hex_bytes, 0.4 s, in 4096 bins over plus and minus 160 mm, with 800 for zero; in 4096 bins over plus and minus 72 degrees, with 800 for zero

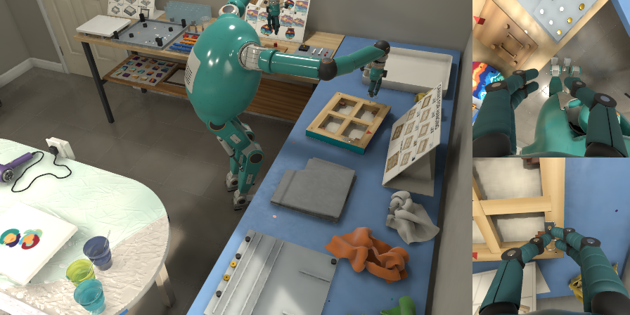R 584 1126 1666, -1 100 0, 56 1 83, 2, tips 0 -9 145, 12 8 146, -12 13 146. L 142 975 2105, 0 100 1, 28 1 -96, 40, tips 0 29 146, 12 -28 147, -12 -28 147. Base. Camera 2027, -4 67 74, 100 7 0

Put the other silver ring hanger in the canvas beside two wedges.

7CE8028597F57F5804FFF800800800800800800800800800800800800800800800AE0800800800800800800800800800800800800
